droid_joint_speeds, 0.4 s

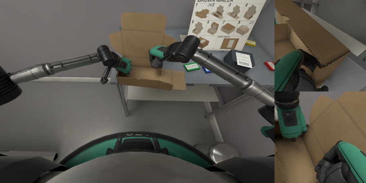R joints 43 47 -53 121 37 -64 30, 469 -82 122, 14 3 -99, 84 52 14, 0, tips 21 44 80, 17 48 124, 6 44 74, -10 40 66, -22 39 60. L joints 65 41 -84 100 50 -52 -45, 520 95 31, 60 30 -74, 5 91 41, 21, tips 12 -22 123, 24 -59 125, 7 -57 125, -10 -41 62, -22 -40 56. Torso joints 324. Base. Head 0 57. Camera 87 -1 514, 50 0 -87, 0 -100 0

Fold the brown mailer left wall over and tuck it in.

[-0.25, 0.24, 0.18, 0.32, -0.21, -0.33, 0.71, 1.00, 0.000, 0.000, 0.000, 0.000, 0.000, 0.000, 0.000, 0.000, 0.000, 0.000, 0.000, 0.000, 0.000, 0.000, 0.000, 0.00, 0.00, 0.00, 0.00, 0.00, 0.00, 0.00, 0.94, 0.000, 0.000, 0.000, 0.000, 0.000, 0.000, 0.000, 0.000, 0.000, 0.000, 0.000, 0.000, 0.000, 0.000, 0.000, 0.000, 0.000, 0.000, 0.000, 0.00, 0.00]
